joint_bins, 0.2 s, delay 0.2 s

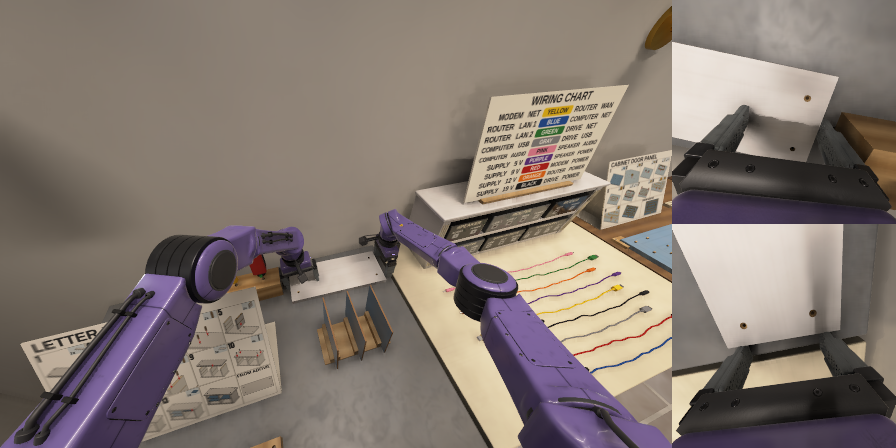R joints 74 19 89 37 60 88 -106, 655 -231 17, 0 1 -100, 99 17 0, 94. L joints 104 -13 9 58 14 -50 37, 601 73 23, 2 -11 -99, -17 98 -11, 94. Torso joints 785. Base. Head -5 42. Camera 134 -7 707, 74 -6 -67, -9 -100 0

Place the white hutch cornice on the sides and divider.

129 131 128 133 127 129 130 255 130 128 128 130 128 128 128 253 128 128 128 128 128 128
